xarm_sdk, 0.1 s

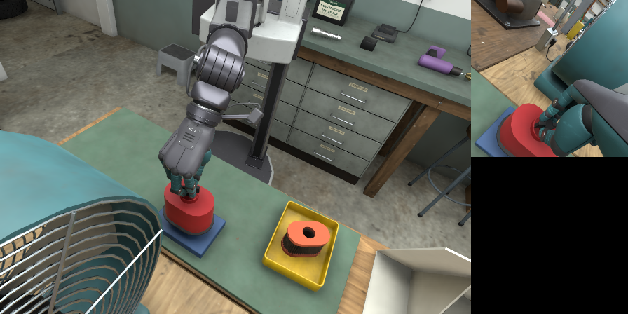R 780 114 154, 0 0 -100, 98 -18 0, 7, tips 14 36 122, 24 55 121, 7 60 124, -8 29 64, -18 31 56. Camera 1111 240 610, -70 -10 -71, -28 95 13
arm.set_servo_cartesian([780.5, 113.8, 154.0, 179.8, -0.2, 79.6])
arm.set_gripper_position(64)
arm.move_thumb(13.8, 35.9, 121.6)
arm.move_index(24.4, 55.5, 121.4)
arm.move_middle(6.6, 60.2, 124.1)
arm.move_ring(-8.3, 28.9, 64.0)
arm.move_little(-17.5, 31.0, 56.4)

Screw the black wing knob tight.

arm.set_servo_cartesian([781.0, 113.0, 153.8, 180.0, 0.0, 73.9])
arm.set_gripper_position(0)
arm.move_thumb(25.6, 76.5, 96.3)
arm.move_index(20.4, 40.5, 115.6)
arm.move_middle(4.4, 31.0, 107.4)
arm.move_ring(-8.2, 28.8, 63.4)
arm.move_little(-16.9, 31.0, 57.3)
